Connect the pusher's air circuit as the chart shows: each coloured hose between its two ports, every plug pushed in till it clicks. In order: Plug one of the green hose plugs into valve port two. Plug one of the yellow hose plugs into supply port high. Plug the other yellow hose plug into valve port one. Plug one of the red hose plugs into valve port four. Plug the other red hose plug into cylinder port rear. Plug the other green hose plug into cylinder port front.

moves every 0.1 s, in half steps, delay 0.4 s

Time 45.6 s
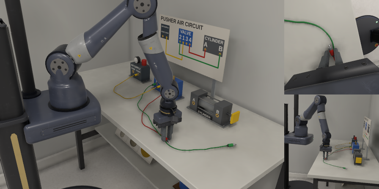C526 R524664490499600500413499451018e499524492

hold
R498500499500500500481
hold
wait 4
R501466506500484500500
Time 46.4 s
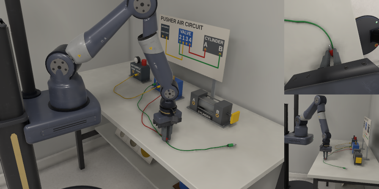C526 R524664490499600500413499451012e499524492

R506432512500466500500
R512414524500450500500
R518418539500438500500
R528452565500428500500
R541488587500420500500
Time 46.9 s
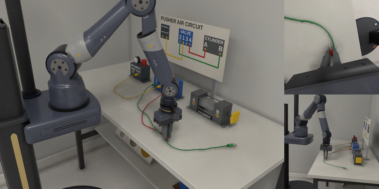C526 R525659491499600500417500444011e497522492

R545508598500416503500
R547508600502416501500
R545508598501416498500
R544506597501416498500
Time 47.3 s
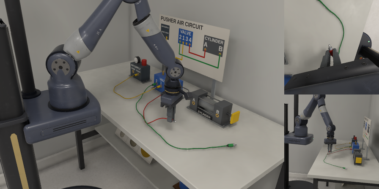C526 R530646502499600500453499412011e488513498

R542508593500422500500
R542508586500430500500
R537512569501450498500
R532516553503474500500
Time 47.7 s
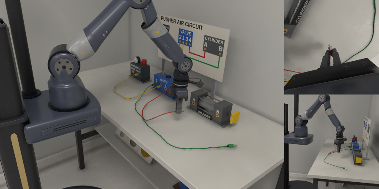C526 R541648523499600499515499401011e493519510

R527518541503490500500
R523516533500496500500
R514510521
R505504506
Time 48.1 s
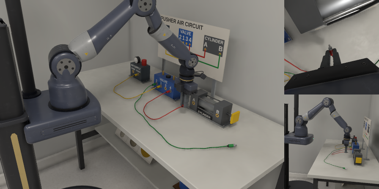C526 R550651540499600499556500417011e497528521

R501498498501500498500
hold
hold
R498500499
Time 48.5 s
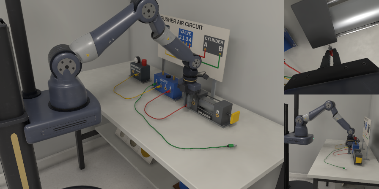C526 R554654547499600499559500419011e499534525

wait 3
R506498505
R513498510
R511498509
R508498506
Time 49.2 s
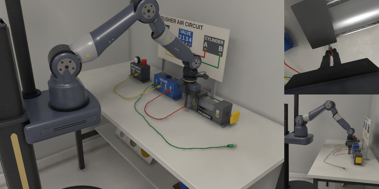C526 R555654546499600499559500419011e500534525

R506498505
R508498506
R511498509
R513500510
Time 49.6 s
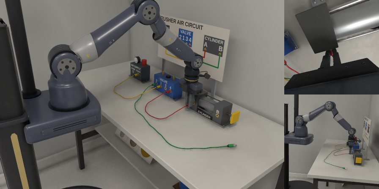C526 R557654548499600499559500419011e500536525

R516500512
R519500512
R517500511
hold
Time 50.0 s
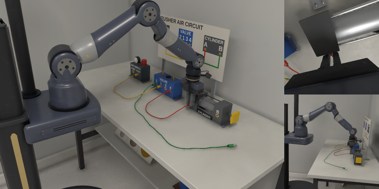C526 R558654549498600499559500419011e501538526

R509500507
hold
R508500506
R502500501
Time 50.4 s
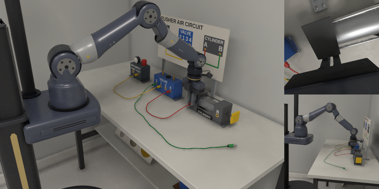C526 R560654550498600499559500419011e502540527

R495500496
hold
R495498496
R495498496
hold
R495498496500500500513
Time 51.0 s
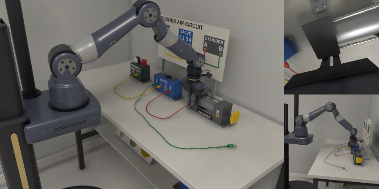C526 R560654550500600500559500419011e501539526

hold
hold
hold
R498500499
hold
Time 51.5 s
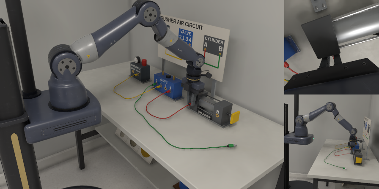C526 R559654550500600500559500419019e501538526

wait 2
R487470485
R479446466500502500500
R501454437500510500500
R531478415499520502503
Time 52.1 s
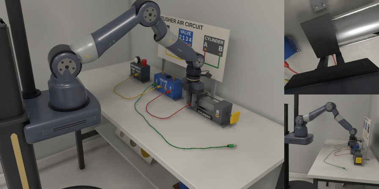C526 R559654550500600500559500419024e501538526

R548494403499524502500
R552498401500524500500
R550498402500522500500
R550498402500522500500
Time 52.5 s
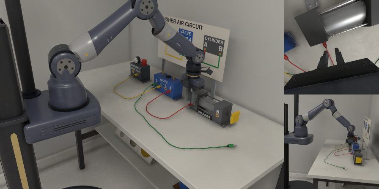C526 R558646540500600499555500416025e498531522

R552498404500524500500
R552500404500524500504
R552500404500524497500
R549500404500524497500
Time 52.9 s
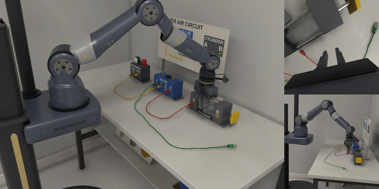C526 R569646520499600500539500408027e503534510

R548508406498520499500
R546520412500518500500
R531530433500512500500
R521534453
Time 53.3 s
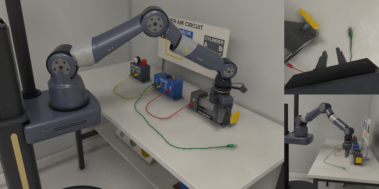C526 R581646499499600500522500402031e509541498

R510524477
R502510491
hold
hold
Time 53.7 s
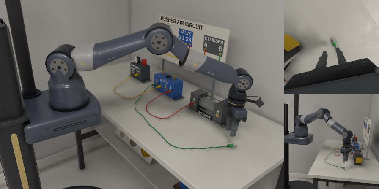C526 R589651482499600500511501401031e513554488

hold
hold
hold
R498518499500496500500
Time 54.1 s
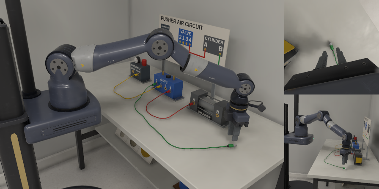C526 R590654480499600500511500401031e514558487

R498536499500494500500
R496542499500494500500
R497534500498494499500
R497528500
R500522500501498498494
R498514499
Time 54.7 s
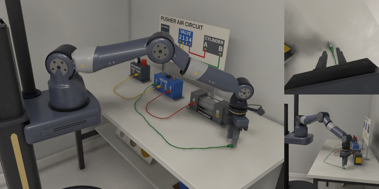C526 R590659479499600500514500401031e515561487

R497506500
R497500500
R497500500
R497500500500500500474
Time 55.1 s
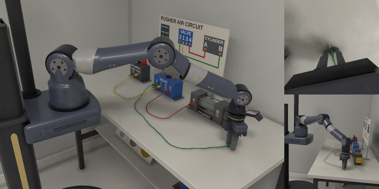C526 R590665479499600500516500401025e516566487

hold
hold
hold
hold
hold
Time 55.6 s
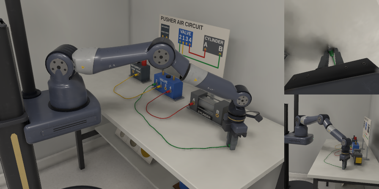C526 R590666479499600500516500401017e516566487

R496472505500496500500
R495442509500490500500
R491418518500482500500
R480418530500478500500
R464442550500474500500
R450474568500470500500
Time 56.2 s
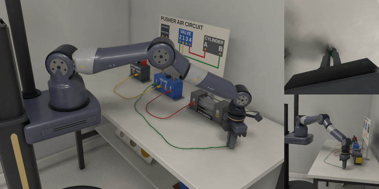C526 R589664480499600500517500402011e515565487

R443496577500470500500
R444506575500472500500
R451512573502474501500
R462514569502478501500
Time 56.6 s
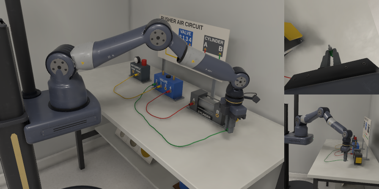C526 R586649487500600500533500405011e512549491

R484516556500486500500
R504518546500492500500
R519518538
R520514530500498500500
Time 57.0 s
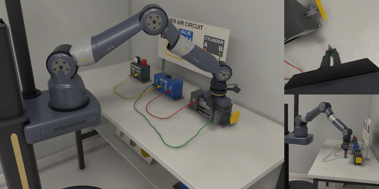C526 R575650503500600500552500415011e507539500

R512508517
R504502508
hold
hold
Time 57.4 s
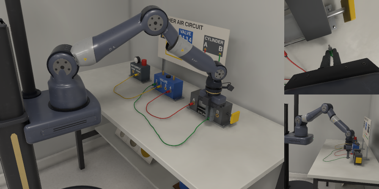C526 R575654514499600500558500419011e509543506

hold
hold
hold
R505498504
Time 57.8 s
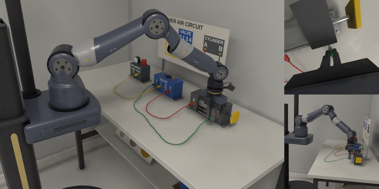C526 R577655516499600500559500419011e509545507

R511498509
R513500510
R509498507
R506498505
R508498506
R509500507
R513498510
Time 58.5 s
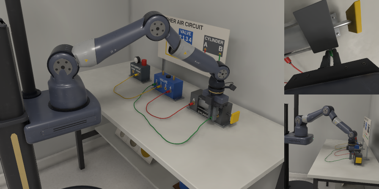C526 R579655518499600499559500419011e510547508

R516498512
R520498513
hold
hold
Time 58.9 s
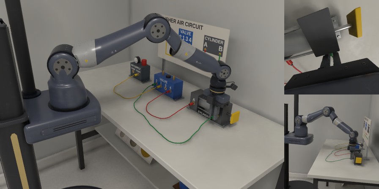C526 R580655519499600499559500419011e511550509

hold
R502498501
R495498496
R494498495
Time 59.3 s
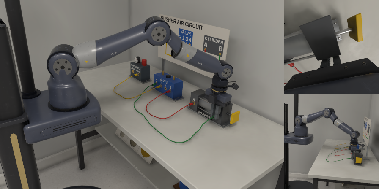C526 R582655520498600499559501419011e512552509

hold
hold
R495498496500500500513
hold
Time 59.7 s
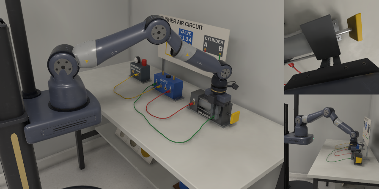C526 R582655520499600499559500419011e511551509

hold
hold
hold
hold
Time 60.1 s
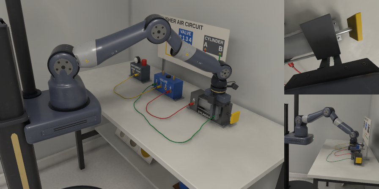C526 R581655520500600500559500419019e511550509

R485472491
R469448481500500500520
R450440476504500495500
R432448477506500492540
R420454479509500489535
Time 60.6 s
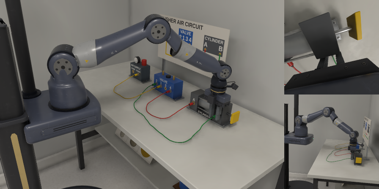C526 R581655520499600500559500419024e511550509

R415462479509500489540
R415464479510500490540
R418466482511500489540
R434474484507500491537
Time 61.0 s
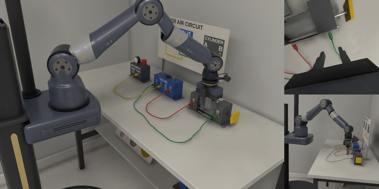C526 R569643515504600503559500419050e503532506

R455482490505500494500
R475490496
R490496497
hold
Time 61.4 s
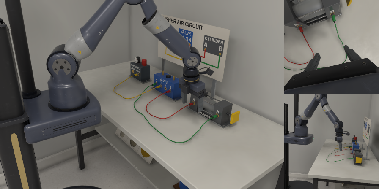C526 R551635511513599510559500419086e490514501

hold
hold
hold
hold
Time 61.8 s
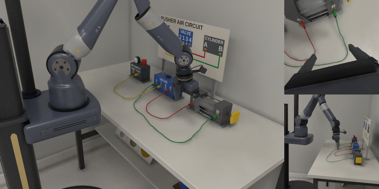C526 R547634510515598512559500419110e485510500

hold
R497498500
hold
hold
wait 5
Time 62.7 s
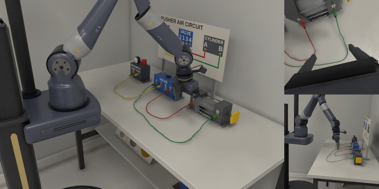C526 R547634510515598512559501419110e485510500

hold
hold
hold
hold
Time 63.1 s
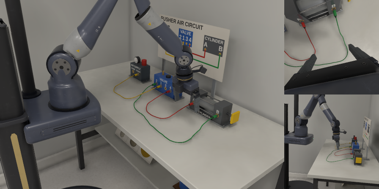C526 R547634510515598512559501419110e485510500

hold
